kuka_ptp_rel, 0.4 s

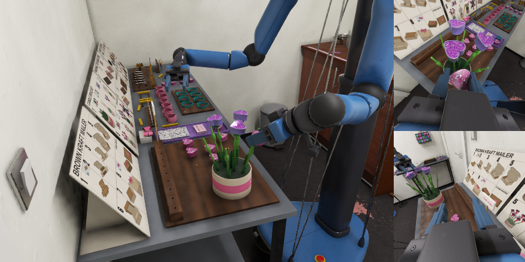R joints 27 18 79 73 -93 -83, 593 -235 260, 42 86 -29, 90 -44 0, 57. L joints 25 6 104 55 -103 -75, 502 214 238, 31 -74 -60, -92 -39 -1, 42. Torso joints 839. Base. Camera 898 829 660, -30 -83 -48, -93 37 -6

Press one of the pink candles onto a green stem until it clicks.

L: PTP_REL {A1 -0.24, A2 -0.08, A3 -0.66, A4 -0.19, A5 0.61, A6 -0.50}
L: GRIP(31.9)
